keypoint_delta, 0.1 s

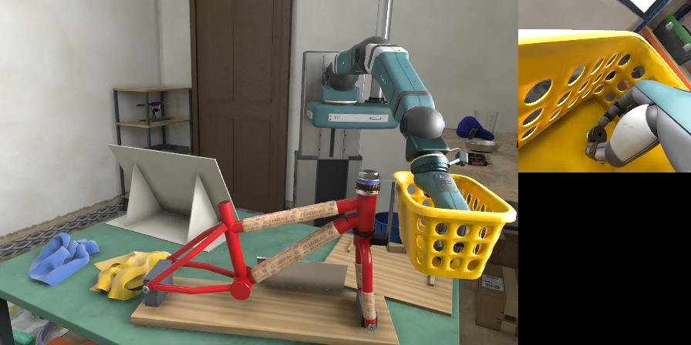R 335 299 608, 0 100 0, 3 0 -100, 16, tips 15 25 124, 16 67 125, 7 44 70. Base. Camera 1234, 0 26 97, 100 -2 0

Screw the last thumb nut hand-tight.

R499500500501500493501500508t485507500i514494500m500500500 B500500500
